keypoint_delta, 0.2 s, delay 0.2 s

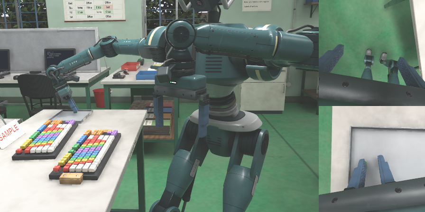R -426 394 1514, 41 91 8, 20 0 -98, 25. L 43 226 692, 0 100 0, -78 0 63, 110. Base. Camera 1224, 0 25 97, 100 2 0

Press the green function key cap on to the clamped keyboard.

R495486514500501500500501500 L500500500 B500500500
